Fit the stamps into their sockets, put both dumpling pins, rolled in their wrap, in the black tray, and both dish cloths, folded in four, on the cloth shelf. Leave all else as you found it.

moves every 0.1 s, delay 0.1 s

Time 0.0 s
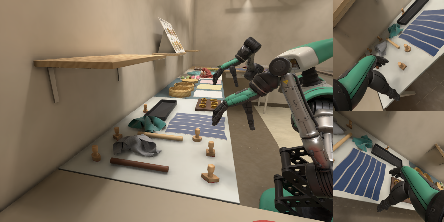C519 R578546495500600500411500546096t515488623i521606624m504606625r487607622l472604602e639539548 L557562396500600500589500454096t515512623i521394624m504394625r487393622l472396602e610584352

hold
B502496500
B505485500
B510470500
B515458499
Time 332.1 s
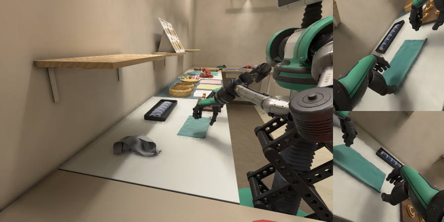C519 R569581503475597507407474525040t515519624i521574625m504574625r488575622l473577609e655543563 L546582454488599511564517425057t515489624i521417625m504417625r487417622l473415609e584535346

R499499502 L498499503499503500500
R498498504500499500500 L498500505499506500500l500499500
R497497507500499499500 L498500506499509499500
R497496509499499499500 L496500509499512498500
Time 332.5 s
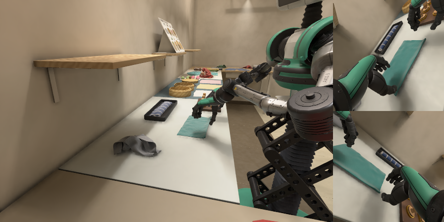C519 R569580504475597507407474525040t515519624i521574625m504574625r488575622l473577609e655542564 L545582455488599511561516422060t515491624i521416625m504416625r487415622l472413609e583535347

R497496509499498499500 L495501511498514498500
R497495510500498498500 L494500512498515499500
R497495511500498498500 L495499513498516499500
R497494512499498499500 L496500513498516498500
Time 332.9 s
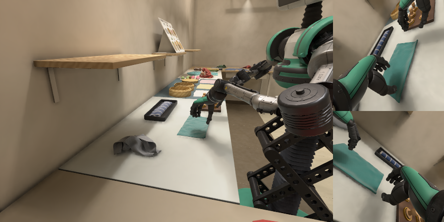C519 R567579508478597506405477523040t515519624i521574625m504574625r488575622l473577609e656537567 L544582460492599510544513411060t515491624i521416625m504416625r487415622l473413609e578534351

R498493512499498499500 L496501513498516498500
R498493512500498499500 L496502513498516499500
R497494511500498499500 L496504513498516500500
R496494511499497499500 L497505513498516500500
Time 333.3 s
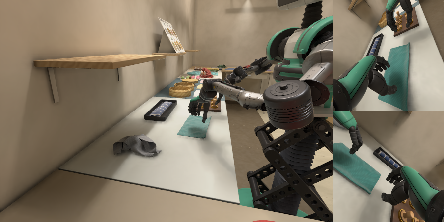C519 R566576513479598504404479520040t515519624i521574625m504574625r488575622l473577609e658531570 L542582466497600508521509403060t515491624i521416625m504416625r487415622l473413609e572533358

R496494512500497499500 L498506513497516500500
R497494512500498499500 L499507513497516500500
R497494512500498499500 L498506514498516500500
R497494512500497499500 L498506514498516500500
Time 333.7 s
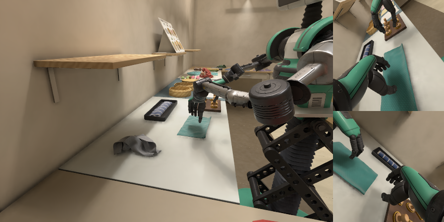C519 R565574518481598503403480516040t515519624i521574625m504574625r488575622l473577609e659524572 L541585471499600504497504400060t515491624i521416625m504416625r487415622l473413609e568534367

R497494511499497499500 L498506514498516500500
R497494511499498499500 L499508512498514501500
R497495511500498499500 L500511509498511501500
R498495509500497500500 L500513506499506500500
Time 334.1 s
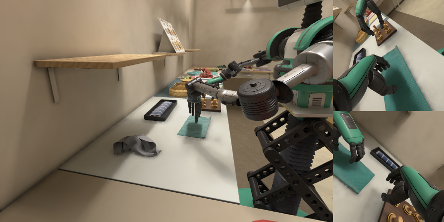C519 R563571523482598502402482513040t515519624i521574625m504574625r488575622l473577609e661518574 L540588477500600502473501404060t515491624i521416625m504416625r487415622l473413609e564536378

R498496507500497500500 L500514503
R499498505 L501511502e500501503
R499499503500499500500 L500507501
R500499501
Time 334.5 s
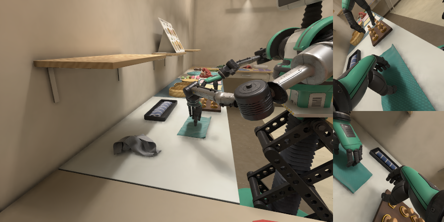C519 R562570526483598502402483509040t515519624i521574625m504574625r488575622l473577609e663514574 L540594479500600500468500405060t515491624i521416625m504416625r487415622l473413609e564537382

L501501500
hold
hold
L499500500
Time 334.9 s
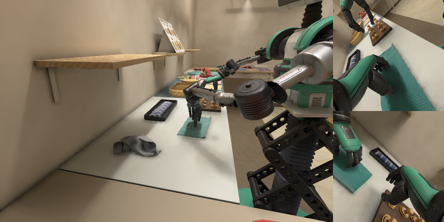C519 R562570526483598501402482508040t515519624i521574625m504574625r488575622l473577609e663514574 L540595479500600501468501405060t515491624i521416625m504416625r487415622l473413609e564537382

L499501500
L500502499
L501502499
L501503499
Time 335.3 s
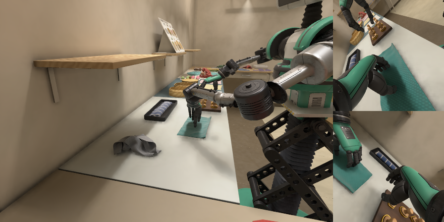C519 R562570526483598501402483508040t515519624i521574625m504574625r488575622l473577609e663514574 L540596479500600501468501405060t515491624i521416625m504416625r487415622l473413609e564537382

L500503500
L500504500
L500503501
L500503500
